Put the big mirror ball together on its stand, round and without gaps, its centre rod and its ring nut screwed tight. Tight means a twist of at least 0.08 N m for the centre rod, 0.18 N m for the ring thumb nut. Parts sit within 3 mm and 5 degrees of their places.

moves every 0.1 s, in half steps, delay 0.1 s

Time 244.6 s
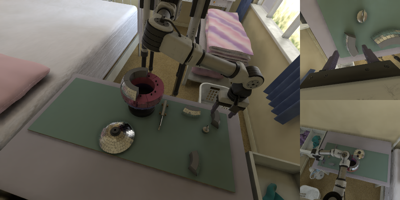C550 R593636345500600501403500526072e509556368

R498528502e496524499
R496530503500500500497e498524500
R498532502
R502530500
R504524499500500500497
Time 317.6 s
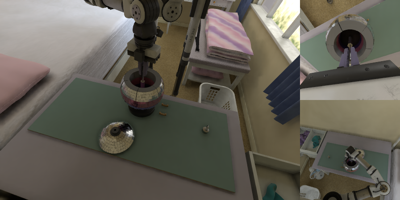C550 R498595364500600500590500457007e442545434

R500498498500534500500
R500498498500532500500
R500498498498534500500
R500498498498534500500
R500498498500534500500
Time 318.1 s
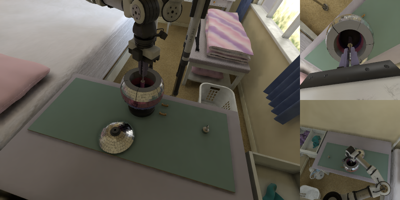C550 R498595364500600500575500434007e442543434

R500498498500534500500
R500498498500534500500
R500498498500534500500
R500498498500534500500
R500498498500534500500
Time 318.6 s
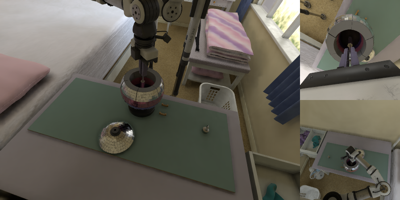C550 R498595364500600500553500415007e443540435

R500498498500532500500
R500498498500532500500
R500498498500534500500
R500498498500534500500
R500498498500534500500
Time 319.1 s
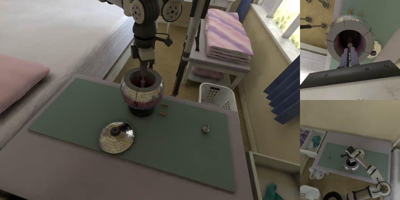C550 R498595364500600500527500404007e443538435

R500498498500526500500
R500498498500514500500
hold
hold
R500498498500506500500
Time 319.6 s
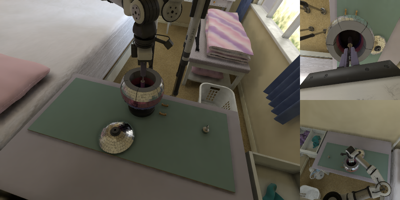C550 R498595364500600500509500400007e444536436

R500498498500530500500
R500498498500554500500
R500498498500570502500
R500498498500574502500
R500498498500574500500
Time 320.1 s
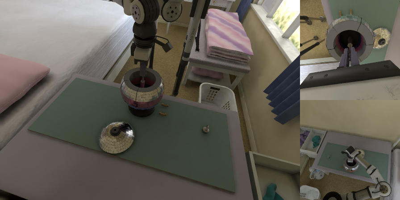C550 R498595363500600500479500402007e444533436

R500498498500574500500
R500498498500574500500
R500498498500574500500
R500498498500574500500
R500498498500576500500
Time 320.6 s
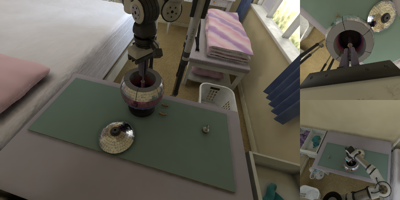C550 R498595363500600500425500434007e446527437

R500498498500576502500
R500498498500574500500
R500498498500574500500
R500500500500500500500
hold
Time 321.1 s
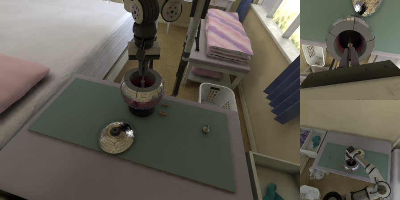C550 R498595363500600500400500493007e449520438

hold
hold
hold
R500500500500500500514
R500500500500500500507
hold
